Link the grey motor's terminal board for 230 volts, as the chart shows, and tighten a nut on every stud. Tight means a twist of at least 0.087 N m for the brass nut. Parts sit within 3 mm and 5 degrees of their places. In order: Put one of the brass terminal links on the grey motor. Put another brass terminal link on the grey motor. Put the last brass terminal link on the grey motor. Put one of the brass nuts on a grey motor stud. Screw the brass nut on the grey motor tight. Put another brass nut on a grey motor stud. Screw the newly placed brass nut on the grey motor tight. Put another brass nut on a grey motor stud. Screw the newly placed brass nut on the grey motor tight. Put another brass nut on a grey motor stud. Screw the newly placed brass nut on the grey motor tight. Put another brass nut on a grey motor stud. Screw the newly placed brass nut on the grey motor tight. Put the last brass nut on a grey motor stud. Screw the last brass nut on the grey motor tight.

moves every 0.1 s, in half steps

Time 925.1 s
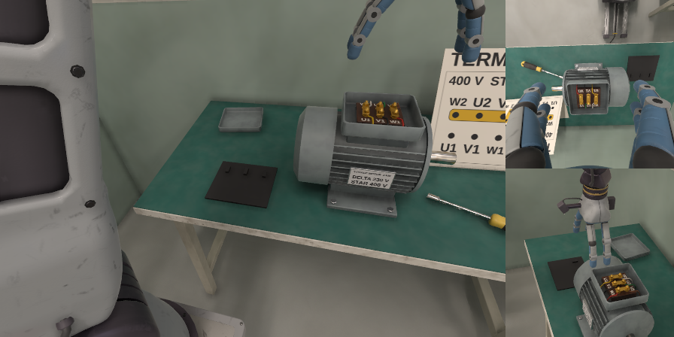C542 R553535350500600500404500526126t519426647i518574647m482574647r482426647e477470294

R483476464
R486482467
R489486474
R490488481
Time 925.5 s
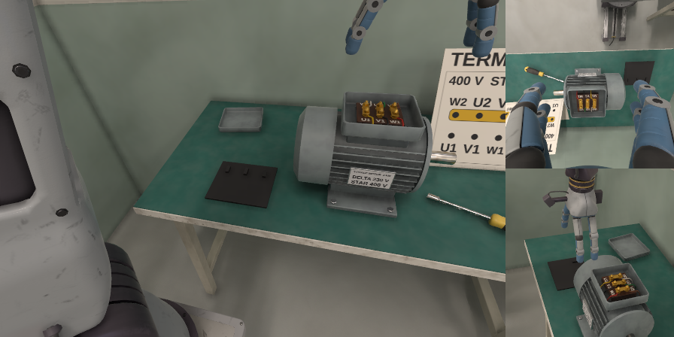C542 R550531343500600500404500526126t519426647i518574647m482574647r482426647e472468289

R491492486
R496494491
R499498497
hold
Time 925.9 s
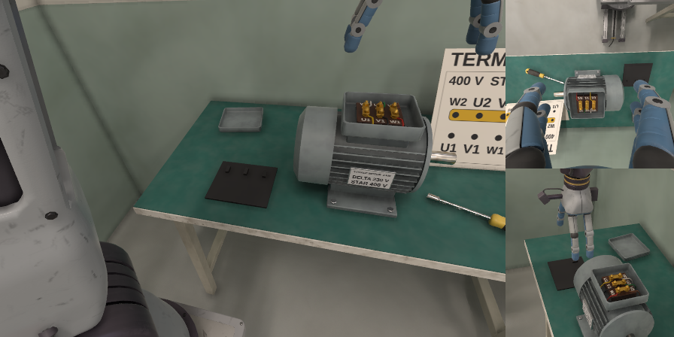C542 R549530341500600500404500526126t519426647i518574647m482574647r482426647e471468288

hold
hold
hold
hold
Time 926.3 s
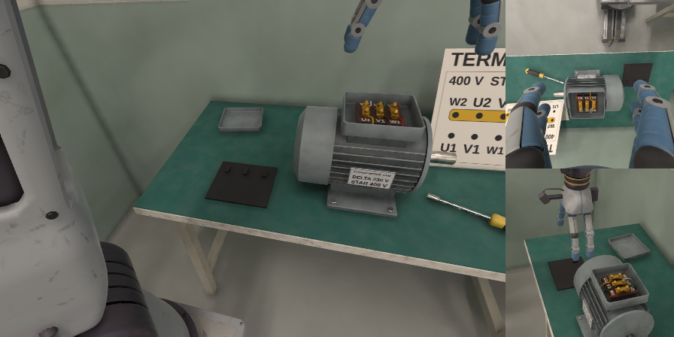C542 R549530341500600500404500526126t519426647i518574647m482574647r482426647e471468288

hold
hold
hold
hold
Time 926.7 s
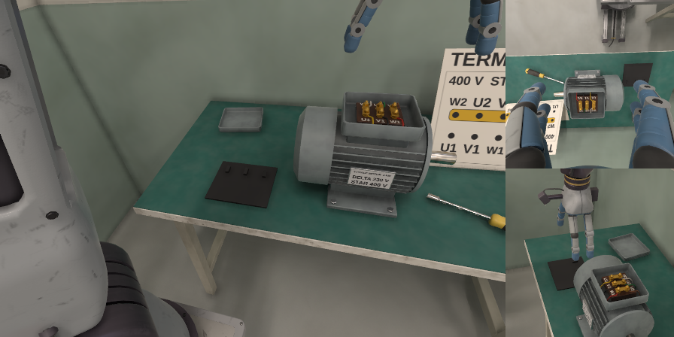C542 R549530341500600500404500526126t519426647i518574647m482574647r482426647e471468288

done
